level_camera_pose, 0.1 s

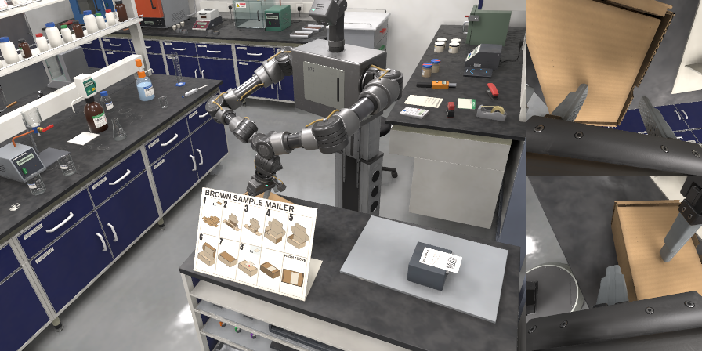R -38 1032 1497, 27 76 -59, -68 -28 -67, 0. L -116 1016 1391, -27 96 10, -71 -13 -69, 79. Base. Camera 1995, -5 54 84, 100 9 0
R491758624527576441432472433000 L471754598473596510429487431079 B500500500

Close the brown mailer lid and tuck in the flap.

R491758624527576441432472433001 L471753597472596509429486431079
